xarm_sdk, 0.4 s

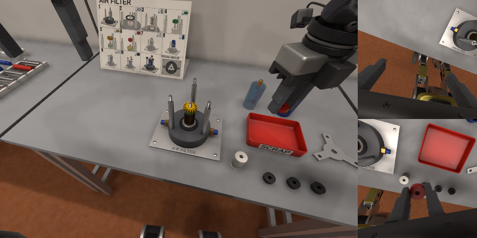R 358 -188 201, 0 0 -100, 31 -95 0, 27. L 331 230 314, 0 0 -100, 0 -100 0, 110. Base. Head 5 50. Camera 117 7 424, 64 6 -77, 9 -100 0
right.set_servo_cartesian([357.8, -187.8, 201.3, -179.7, 0.2, 17.9])
right.set_gripper_position(206)
left.set_servo_cartesian([331.4, 229.6, 313.9, 179.9, 0.1, 0.0])
left.set_gripper_position(850)
base.move(0.0, 0.0, 0.0)
head.move(4.9, 50.0)

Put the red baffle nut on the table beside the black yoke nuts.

right.set_servo_cartesian([333.9, -268.5, 172.1, -180.1, 0.1, 6.3])
right.set_gripper_position(132)
left.set_servo_cartesian([331.4, 229.5, 313.9, 179.9, 0.0, 0.0])
head.move(4.9, 49.9)
